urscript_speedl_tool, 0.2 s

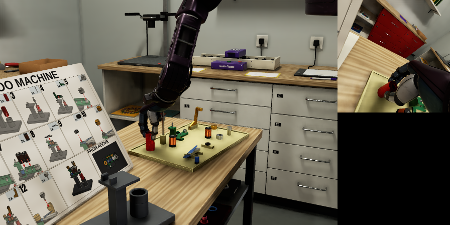R -56 347 1012, 0 100 0, -60 0 80, 18, tips 13 22 104, 20 53 105, 5 53 105, -8 33 53, -18 33 48. Base. Camera 402, 0 27 96, 100 0 0

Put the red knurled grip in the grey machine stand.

speedl(in_tool([0.004, 0.002, -0.036, 0.00, 0.00, 0.00]), a=5)
rq_move(245)
set_thumb([0.000, 0.000, 0.000])
set_index([0.000, 0.000, 0.000])
set_middle([0.000, 0.000, 0.000])
set_ring([0.000, 0.000, 0.000])
set_little([-0.002, -0.004, -0.005])
set_base([0.000, 0.000, 0.00])
